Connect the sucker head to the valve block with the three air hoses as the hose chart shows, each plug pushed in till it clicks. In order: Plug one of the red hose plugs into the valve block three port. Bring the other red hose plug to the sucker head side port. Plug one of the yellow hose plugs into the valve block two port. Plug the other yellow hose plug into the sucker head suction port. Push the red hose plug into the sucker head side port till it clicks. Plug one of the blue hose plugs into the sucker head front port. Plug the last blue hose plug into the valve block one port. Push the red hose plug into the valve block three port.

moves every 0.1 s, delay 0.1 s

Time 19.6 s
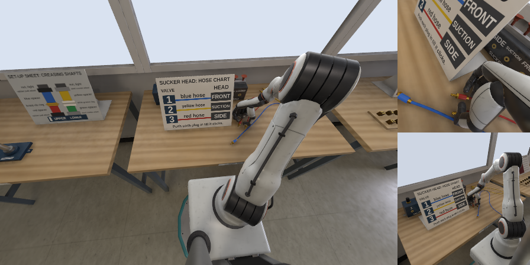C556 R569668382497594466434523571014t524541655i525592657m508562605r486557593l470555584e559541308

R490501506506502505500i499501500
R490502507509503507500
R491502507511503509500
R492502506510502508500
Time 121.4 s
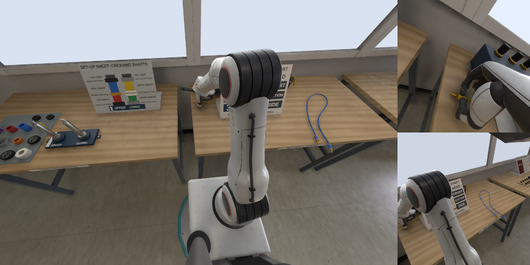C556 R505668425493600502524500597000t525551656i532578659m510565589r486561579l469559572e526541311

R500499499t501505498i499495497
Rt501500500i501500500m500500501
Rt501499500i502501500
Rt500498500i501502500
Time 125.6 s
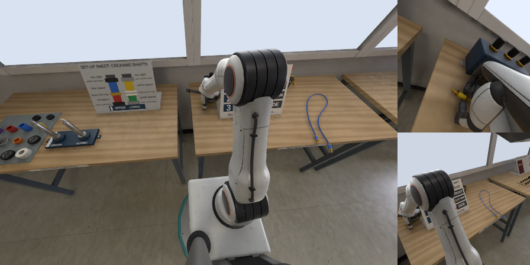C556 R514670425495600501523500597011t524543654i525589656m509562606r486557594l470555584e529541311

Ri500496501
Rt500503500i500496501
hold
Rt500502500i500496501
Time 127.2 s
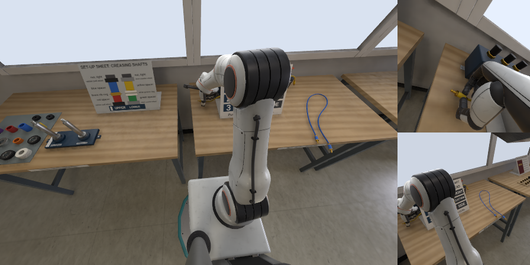C556 R511664425496600501523500597000t525552654i526580655m509561596r486557585l470557577e528539309

Rm500501496r499501496l500501497
hold
Rm500502498r499502498l500501499
hold
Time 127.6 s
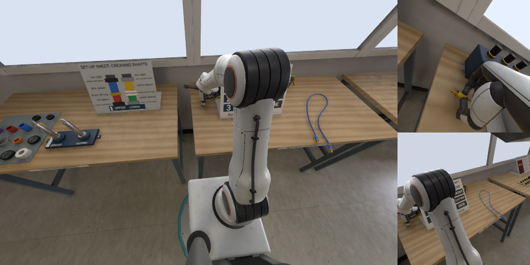C556 R511664425495600501523500597000t524552654i526580655m509562590r486558581l469559573e528539309

hold
Rm500501499r500502499
hold
hold
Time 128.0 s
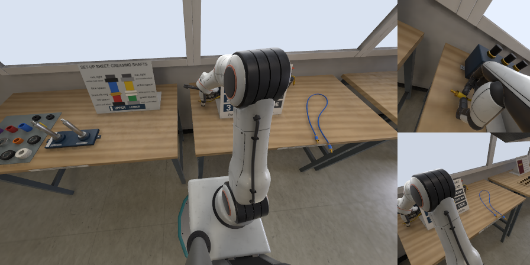C556 R511664425495600501523500597000t524552654i526580655m509564589r486560580l469559572e528539309

hold
hold
R500498499500502499500
R500497499500503498500
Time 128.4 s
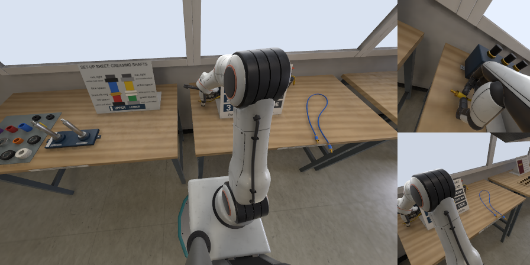C556 R511664425495600501523500597000t524552654i526580655m509564589r486561579l469559572e528539309

R500496498501505498500
R500496498501506497500
R500495498501508496500
R500495499501509496500
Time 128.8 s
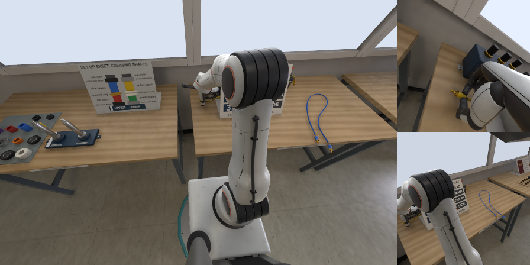C556 R511663425498600502530499595000t524552654i526580655m509564589r486561579l469559572e527539308

R500495499501509495500
R500495499502510494500
R499495499503511494500
R500495499504511493500
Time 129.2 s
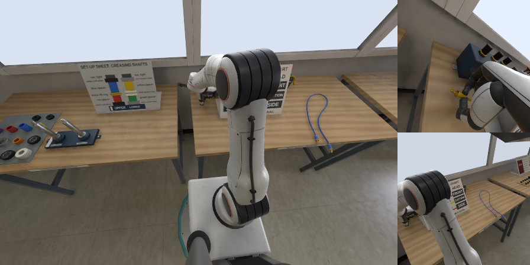C556 R511661425506600504543494590000t524552654i526580655m509564589r486561579l469559572e524540308

R501495500505511492500
R502496501505512492500
R504497501505512491500
R505497501506512490500
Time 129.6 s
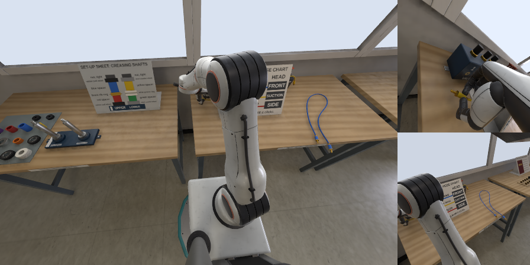C556 R512659425517598509557483581000t524552654i526580655m509564589r486561579l469559572e519542311

R506497501507512488500
R508498503507513487500
R510500503506513487500
R513500504506512486500
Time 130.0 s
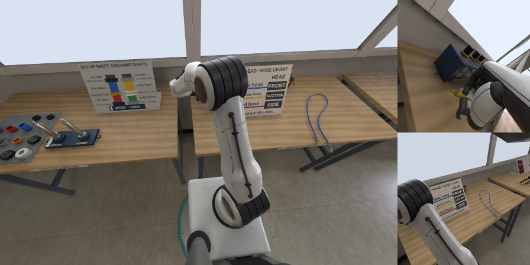C556 R516657427534593514566466567000t524552654i526580655m509564589r486561579l469559572e513548316

R516499506506511485500
R519500509506510485500
R522501510505509486500
R525501511504508487500
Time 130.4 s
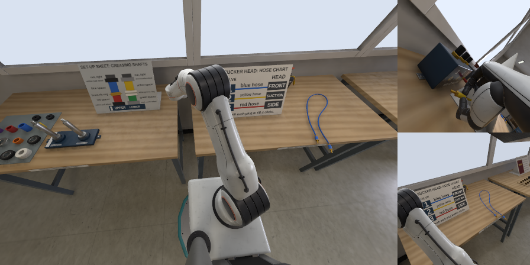C556 R523656430554583515567447551000t524552654i526580655m509564589r486561579l469559572e507558325

R525501511504507488500
R524501509503506489500
R523500507502505491500
R522500506502504492500
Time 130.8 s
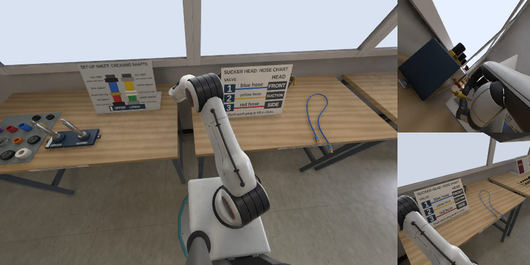C556 R534656434569572512562433541000t524552654i526580655m509564589r486561579l469559572e506568333

R521499505502503493500
R519499504502503494500
R517498503502503495500
R515499502502503496500
